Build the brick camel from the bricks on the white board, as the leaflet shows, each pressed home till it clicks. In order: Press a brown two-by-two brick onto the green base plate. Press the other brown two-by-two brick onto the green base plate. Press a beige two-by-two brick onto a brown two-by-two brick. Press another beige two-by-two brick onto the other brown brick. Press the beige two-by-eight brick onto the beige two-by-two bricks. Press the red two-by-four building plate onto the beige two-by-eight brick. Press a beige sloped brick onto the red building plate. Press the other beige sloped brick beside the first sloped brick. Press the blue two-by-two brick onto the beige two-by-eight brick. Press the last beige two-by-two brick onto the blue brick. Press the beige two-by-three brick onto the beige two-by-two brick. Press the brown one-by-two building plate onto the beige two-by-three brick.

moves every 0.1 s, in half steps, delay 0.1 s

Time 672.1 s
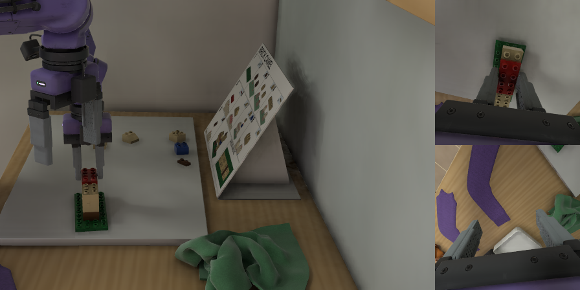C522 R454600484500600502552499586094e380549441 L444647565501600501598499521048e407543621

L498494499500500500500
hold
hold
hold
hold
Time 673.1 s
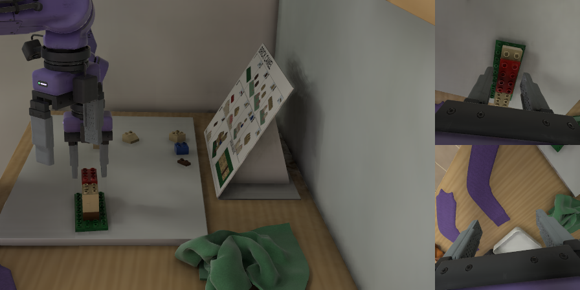C522 R454600484500600501552499586094e380548441 L444645565500600501598500521048e407542622

L504440561500488500500
L508456592500480500500e466476573
L511476612500476500500
L512494621499474502500
L513506626501474503500
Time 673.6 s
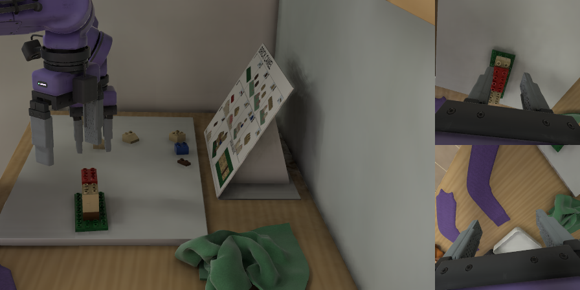C522 R454600484500600502552499586094e380548441 L445635576501600501596499529048e400536632

L513508626502474501500
L513510626502474501500e470504572
L513508626500474500500
L515508626500474500500
L513508626502474501500
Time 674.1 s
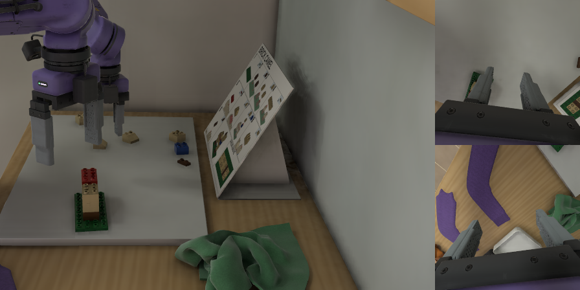C522 R454600484500600502552499586094e380548441 L448636600500600501589500545048e394536647

L513508624502472501500
L511508623502472501500e467514556
L511508623502472501500
L510510627502474501500
L512510627502474501500
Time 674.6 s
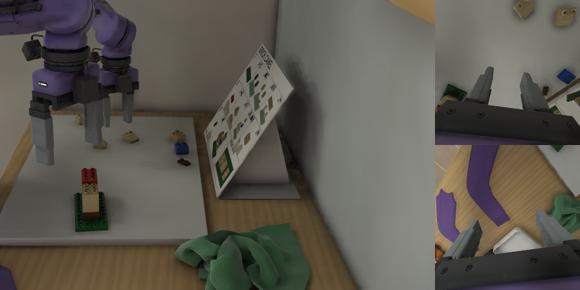C522 R454600484500600502552499586094e380548441 L450637624499600500579500561048e388539659

L512512627500474500500e472524548
L513512626501474498500
L511522619501474498500
L510536610502474501500
L507552581502478501500e508534524
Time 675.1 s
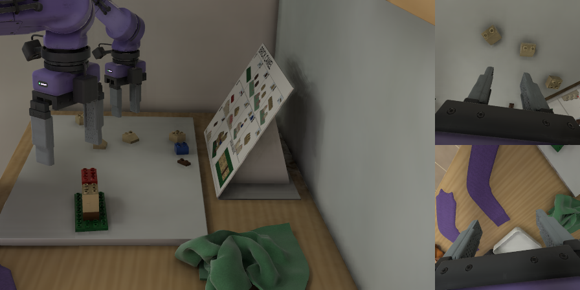C522 R454600484500600502552499586094e380548441 L453640649500600500567500574048e382543668

L505560551
L502554524502492501500
L501540509
hold
L500510500
